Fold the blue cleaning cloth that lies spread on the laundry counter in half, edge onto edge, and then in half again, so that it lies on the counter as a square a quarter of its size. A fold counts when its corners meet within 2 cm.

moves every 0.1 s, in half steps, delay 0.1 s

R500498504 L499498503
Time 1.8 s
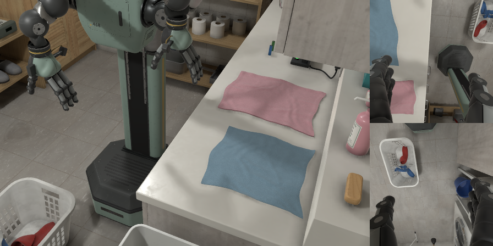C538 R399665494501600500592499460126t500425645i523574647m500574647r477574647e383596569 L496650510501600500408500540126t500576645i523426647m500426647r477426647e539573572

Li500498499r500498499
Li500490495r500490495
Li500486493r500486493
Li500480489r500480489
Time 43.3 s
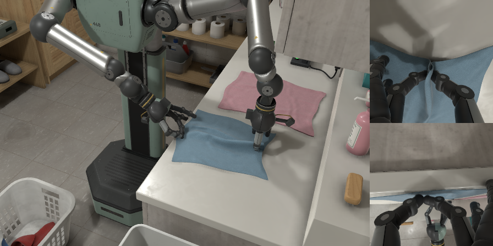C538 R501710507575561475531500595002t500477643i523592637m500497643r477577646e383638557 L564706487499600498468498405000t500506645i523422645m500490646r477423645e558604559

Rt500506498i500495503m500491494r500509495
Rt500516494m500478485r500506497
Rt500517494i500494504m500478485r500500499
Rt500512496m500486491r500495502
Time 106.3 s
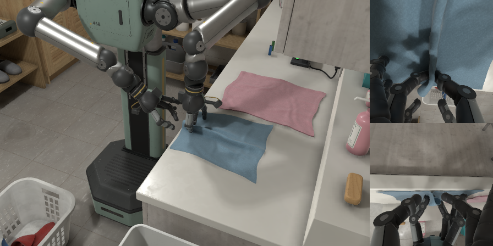C538 R492707517573565479524504597033t500474645i523601631m500525646r477599633e373633558 L510707512499600498465498406000t500509645i523423645m500492646r477422645e559604561

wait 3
R512502504494494500500
R527504503487488500500 L499498503
R536502499487490500500r500504496
R537500497491494499500
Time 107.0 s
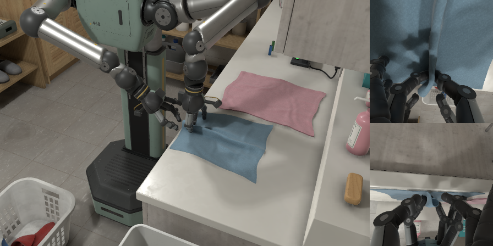C538 R498708517574564479518510598033t500474645i523601631m500525646r477599633e378634558 L510707512499600498465498406000t500509645i523423645m500492646r477422645e559604561

R532500494493496498500
R523498493
R511498496r500504496
hold
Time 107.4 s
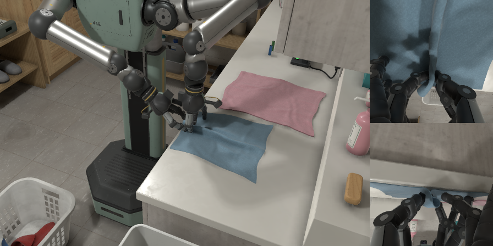C538 R503708515575563479516513598033t500474645i523601631m500525646r477598633e383635558 L510707512499600498465498406000t500509645i523423645m500492646r477422645e559604561

Lt500479489m500529483
Lt500484493i500501501m500521490r500502501
Rr500504496 Lt500488495m500516493
Lr500501501
Li500499500
Li500499500r500499500
Rr500504496
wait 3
Rt500503500i500502498m500497500r500505496
R498500501t500505500m500496500
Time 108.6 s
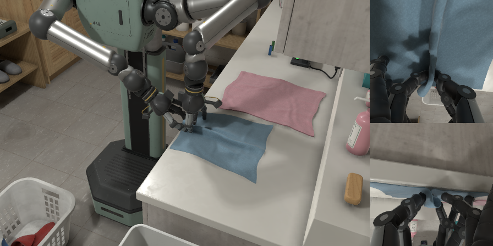C538 R503708515575563479517513598033t500474645i523601631m500524646r477598633e383635558 L510707512499600498465498406000t500509646i523422646m500492647r477422645e559604561

Rm500496500
R498500501t500505500m500496500
Rt500505500m500496500 Li500500499
R499500503t500505500m500496500
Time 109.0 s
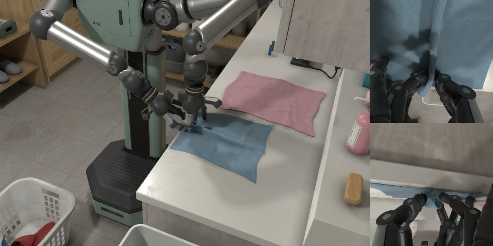C538 R503708514575563479517513598023t500479645i523600632m500520646r477601630e383636557 L510707512499600498465498406000t500509646i523423646m500492647r477422645e559604561

Rt500505500m500496500
Rt500505500m500496500r500501499 L499498503500502500500
R501498502t500505500m500496500 L499498503500510500500
Rt500506500m500496500 L500496500500518500500t500486494m500518492
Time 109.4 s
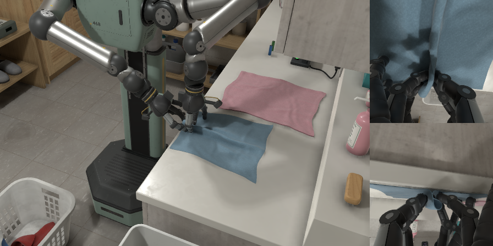C538 R503709514575563479517513598014t500483645i523600632m500515646r477601630e383636557 L510707512499600498462498407000t500509646i523422645m500492647r477422645e559604561

Rt500506499m500496500 L500496500500524500500t500484492m500521489
Rt500506499m500496500 L501496502498526501500t500482491m500524487
Rt500506499m500495500 L503498501498524501500t500480490m500527485
Rt500505500m500495500 L503498501499520498500t500482490i500500501m500525486
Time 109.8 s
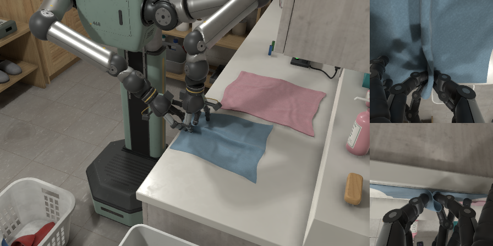C538 R503709514575563479517513598004t500488645i523600632m500510646r477601631e383636557 L511707512498600498446497416000t500509646i523422645m500492647r477422645e559603561

Rt500504500m500495500 L501498504499512498500t500488494i500501501m500517492r500501500
R496500501t500504500m500495500 L499498503500504500500
Rt500505500m500494500 Lt500487494i500501500
R499498503t500506499m500493499 Lm500518492
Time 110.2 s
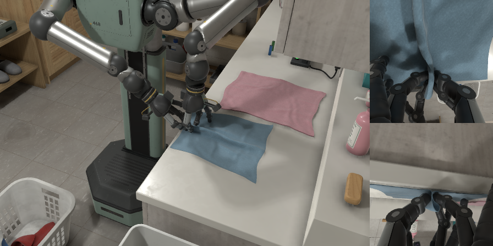C538 R503709514575563479517513598001t500490646i523600632m500509648r477601631e383636557 L511707512499600498442498419000t500509646i523423645m500492647r477423646e559603561

Rt500503499m500496498 Lm500518491r500499500
Rt500512495i500501499m500482492r500500499 Lt500486493i500499500m500519491
Rt500519490i500498502m500471483r500497502
Rt500525486i500495504m500463476r500494505 L499496503t500496496i500493497m500508495r500494497
Ri500493505r500494504 Lt500515500i500486492m500487500r500486492
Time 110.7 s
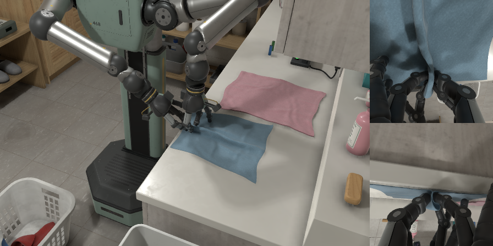C538 R503709514575563479517513598000t500491646i523598634m500508648r477595635e383636557 L511707512499600498442498419000t500509645i523421645m500492646r477421645e559603561

Ri500493505r500496503 L500496504t500526499i500481489m500473500r500478486
Ri500493505r500497502 L501494504t500525500i500483489m500470501r500482488
Ri500493504r500499501 Lt500520499i500488491m500480500r500489491
Ri500494504 L501496502t500511500i500493494r500495495
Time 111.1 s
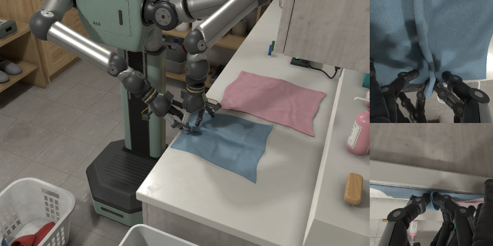C538 R503709514575563479517513598000t500491646i523589640m500508648r477588640e383636557 L511706512499600498442498419050t500533645i523401632m500465647r477400632e559603562

L504494500t500506500m500498500r500497497
Ri500496502 L510488498i500497497r500498498
Ri500498501 L519476495500498500500
L531464491500496500500
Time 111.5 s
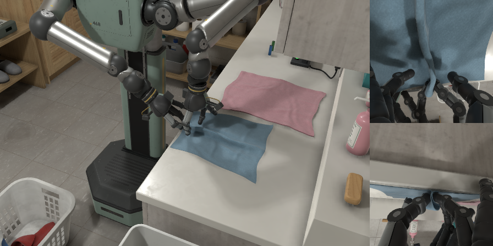C538 R503709514575563479517513598000t500491646i523583643m500508648r477589640e383636557 L514704511499600498442498418057t500538645i523399631m500463647r477402633e559601563

Ri500498501 L557460481500490500500i500497497
L581462472500486500500r500497498
L594474467500484500500
Ri500498501 L596486466499482498500r500496496
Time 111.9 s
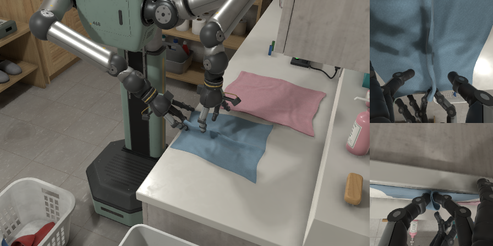C538 R503709514575563479517513598000t500491646i523582644m500508648r477589640e383636558 L530697505498600499450498413057t500538645i523400631m500463647r477401632e559597569

L596494464499484498500r500497497
L597498464499486498500
Ri500499500 L597504464500486500500
L594510465500488500500r500499499
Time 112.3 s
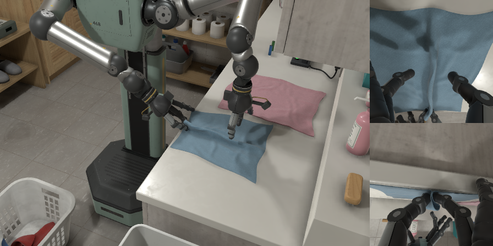C538 R503709514575563479517513598000t500491646i523581644m500508648r477589640e383636558 L549697497499600499459498409057t500538645i523400631m500463647r477398630e559597569

Ri500499500 L579512471
Ri500498501 L558510478497498499500
L533504490497498497500
hold
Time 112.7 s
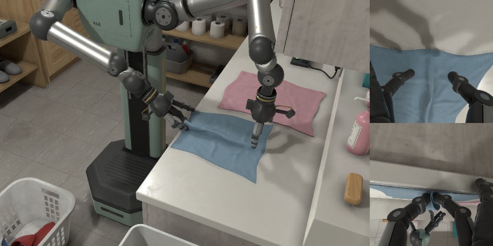C538 R503709514575563479517513598000t500491646i523579645m500508648r477589640e383636557 L565700490499600498464498407057t500538645i523400631m500463647r477398629e559600563

hold
L497496503500500500500
L499498503
hold
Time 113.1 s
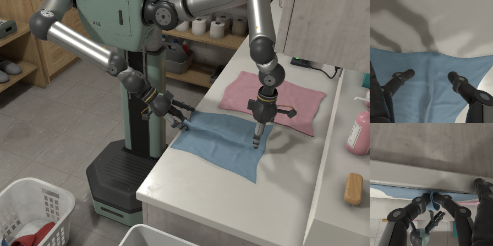C538 R503709514575563479517513598000t500491646i523578645m500508648r477589640e383636557 L565699491499600498464498407057t500538645i523400631m500463647r477398629e558600563

hold
hold
hold
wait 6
L497512503
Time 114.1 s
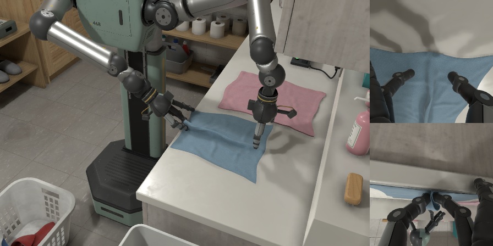C538 R503709514575563479517513598000t500491646i523578645m500508648r477589640e383636558 L565700491499600498464498407057t500538645i523400631m500463647r477398629e558600563

L497528503
L499534503
L499530503
L500526504
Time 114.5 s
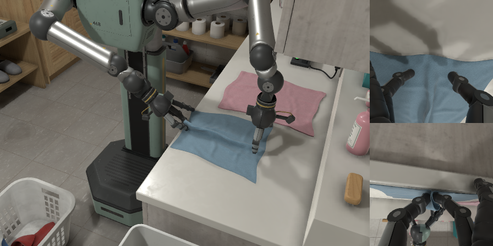C538 R503709514575563479517513598000t500491646i523578645m500508648r477589640e383636557 L565706490499600498464498407057t500538645i523400631m500463647r477397629e560604562

L500520504
L499510503
hold
hold
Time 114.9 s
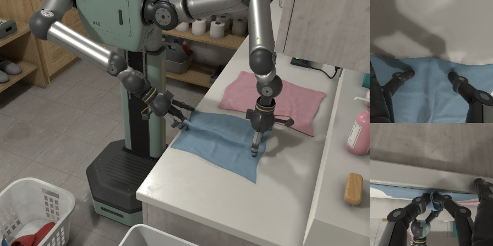C538 R503709514575563479517513598000t500491646i523578645m500508648r477589640e383636557 L565709491499600498464498407057t500538645i523400631m500463646r477397629e560605561

hold
Lm500500501
hold
Lt500497500i500498498m500503501
Lt500495500m500505501
hold
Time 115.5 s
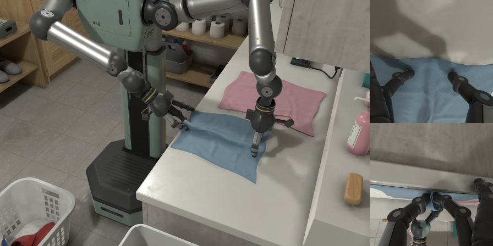C538 R503709514575563479517513598000t500491646i523578645m500508648r477589640e383636557 L565709491500600499464499407056t500537645i523400632m500463646r477397629e560605561

Lt500495500i500497497
Lt500495500m500505501
Lt500495500
Lt500495500
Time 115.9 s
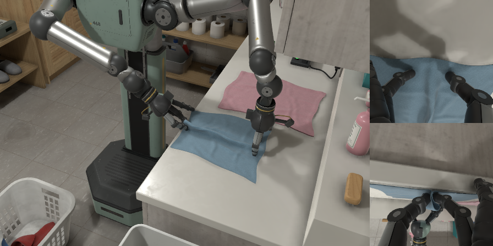C538 R503709514575563479517513598000t500491646i523578645m500508648r477589640e383636558 L565709491500600499464499407050t500532645i523401632m500465646r477397629e560605561

Lt500495500m500505500
Lt500495500
Lt500495500
Lt500495500m500505501
